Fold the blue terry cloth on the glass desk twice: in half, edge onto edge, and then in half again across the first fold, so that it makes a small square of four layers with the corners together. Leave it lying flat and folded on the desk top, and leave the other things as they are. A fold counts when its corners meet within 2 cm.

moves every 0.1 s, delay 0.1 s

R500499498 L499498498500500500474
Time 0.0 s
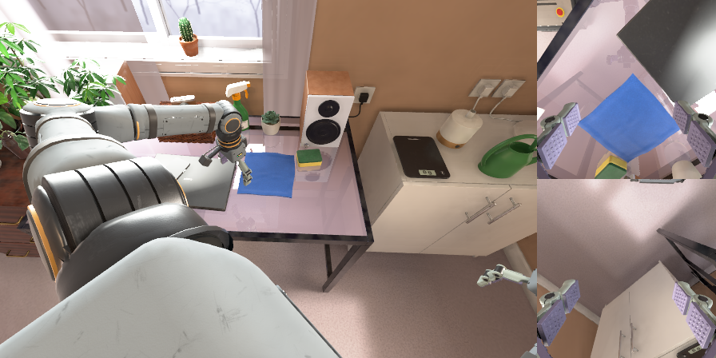C555 R628643273500600500432500574106e572613221 L477662373500600500432500574106e420571325

L505504499500506500500
L514513501500515500460
L525524502500526500460
L535532502501535500460
R500500499 L541537501501540500460
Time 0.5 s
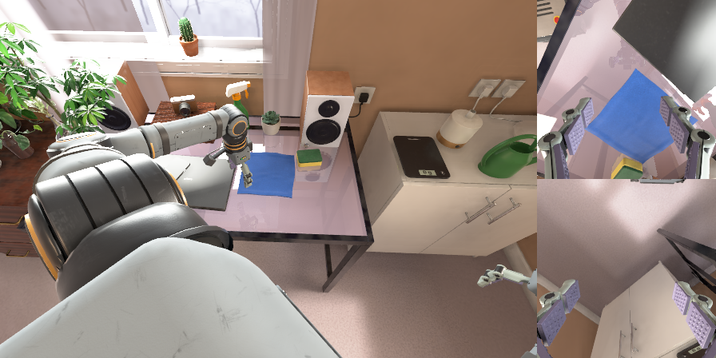C555 R628643273500600500432500574106e572613221 L481667374500600499447501585074e423585320

L545539501501542500470
L543536501501540500500
L539532501501536500500
L529522500502526500500
L516512499502515500500
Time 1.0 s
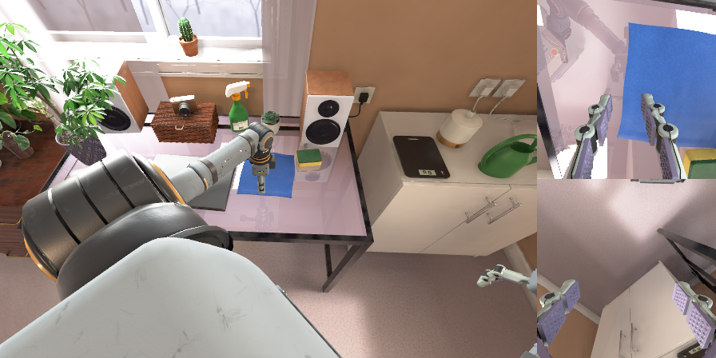C555 R628643273500600500432500574106e571613221 L499684375500600499505501600036e450611312

hold
hold
hold
L500499499
hold
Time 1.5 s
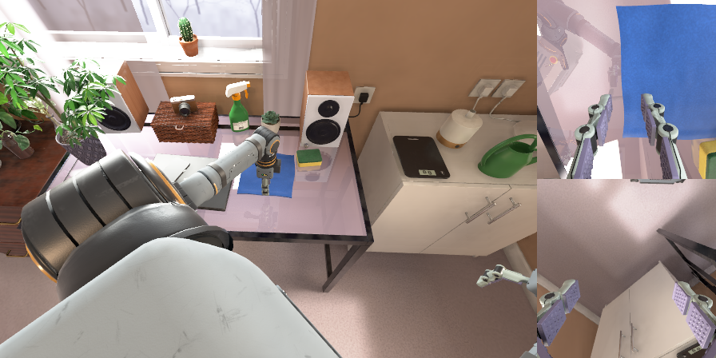C555 R628643273500600500432500574106e571613221 L501685375500600500510500600036e452612311

hold
L500498498
hold
hold
hold
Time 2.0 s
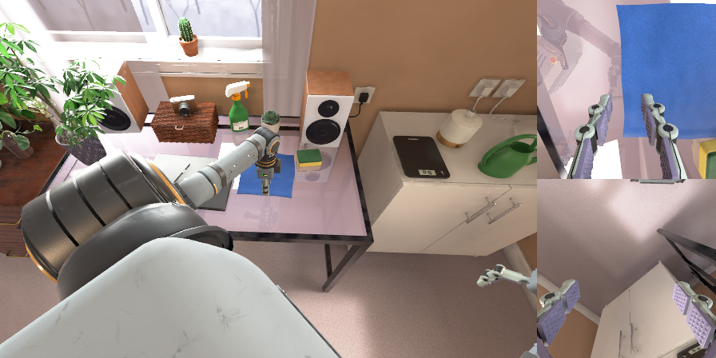C555 R628643273500600500432500574106e571613221 L501685375500600500510500600036e452612311

L501509499
L502518499500501500500
L502523498
L502519498
L500514499
L501511499500500500491
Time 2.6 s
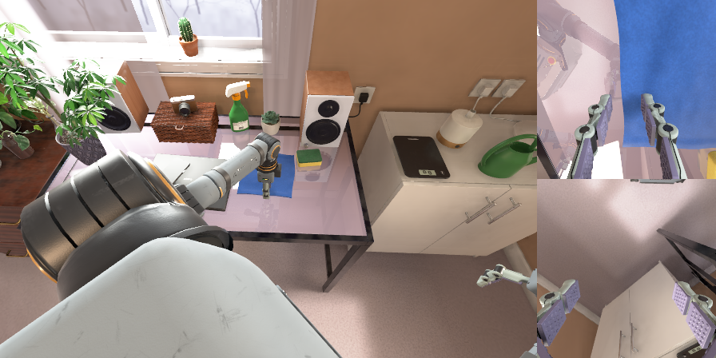C555 R628643273500600500432500574106e571613221 L502692375500600500511500599036e457613310

L500506501
L500503503500500500482
L500503504
L500504505500500500479
L500504505
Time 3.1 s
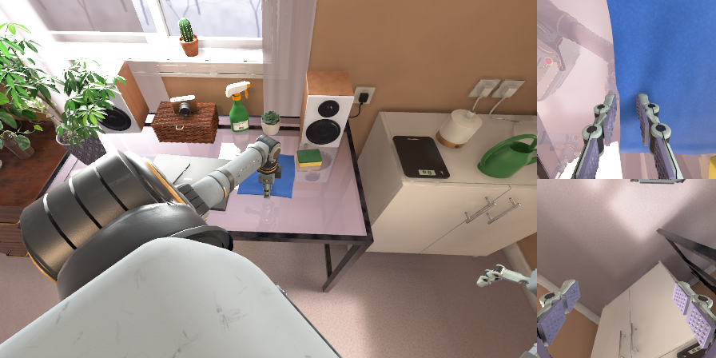C555 R628643273500600500432500574106e571613221 L502694377500600501511499599016e459613312

L499503504499500500495
L499503503499500500495
L499502503
hold
hold
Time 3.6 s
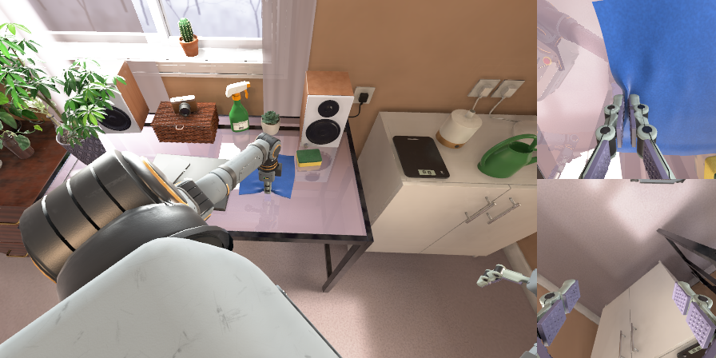C554 R628643273500600500432500574106e571613221 L503694379501600500511500599004e461612314

hold
L498502499500500500490
hold
L498502497
L498500491
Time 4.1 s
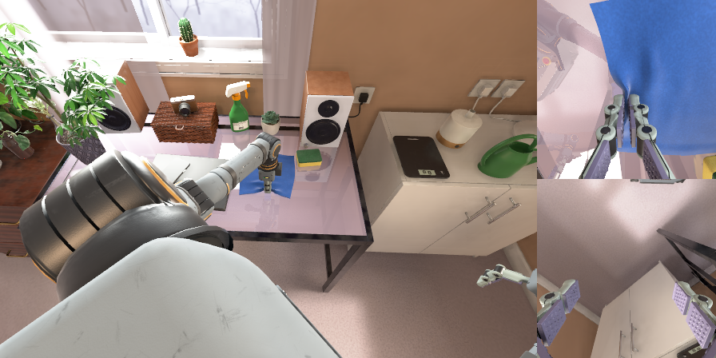C555 R628643273500600500432500574106e571613221 L503694379501600501511499599004e460613313

L497498484
L496497472
L495496463
L495495457
L496495457
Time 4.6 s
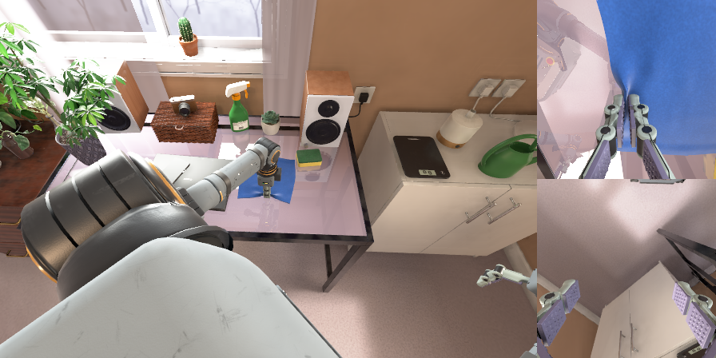C555 R628643273500600500432500574106e571613220 L502693370501600501511499599004e452615305

L496495463
L496493471
L497486486
L499478500
L501469518501500500500
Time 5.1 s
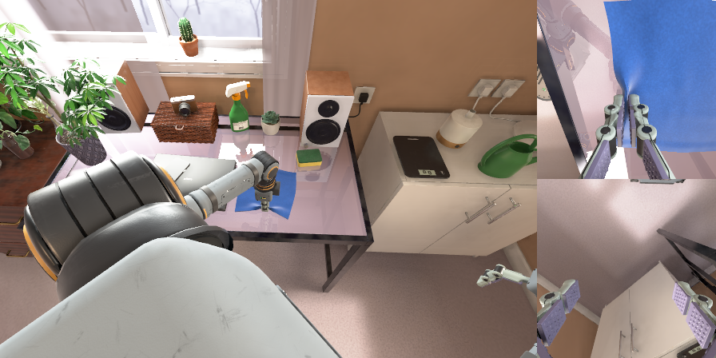C555 R628643273500600500432500574106e571613221 L500690358501600501511499599004e444614301

L504465531
L505467543503500500500
L505472547503500500500
L504482535
hold
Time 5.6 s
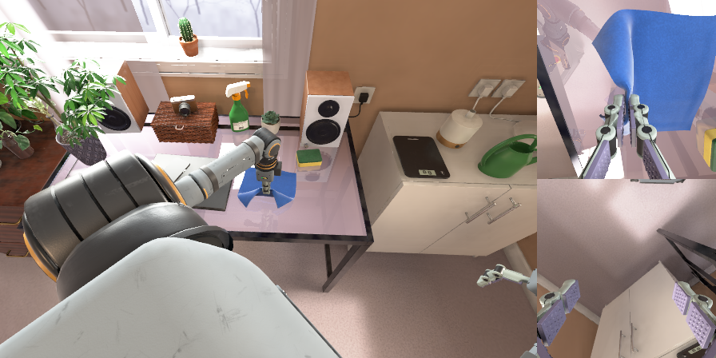C555 R628643273500600500432500574106e571613221 L502678373501600503511497599004e448610312

hold
hold
L499499498
hold
hold
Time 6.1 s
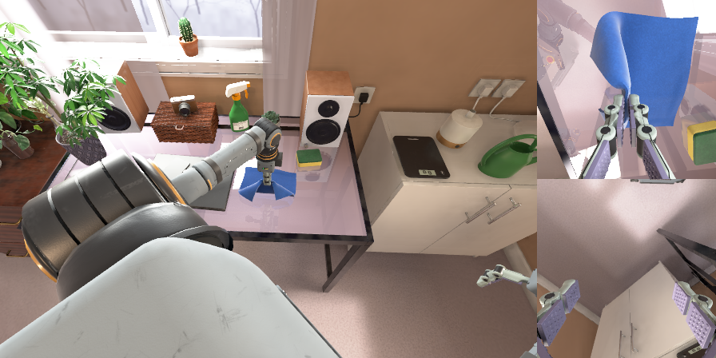C555 R628643273500600500432500574106e571613221 L502676376501600504511496599004e448610312

hold
hold
hold
hold
hold
hold
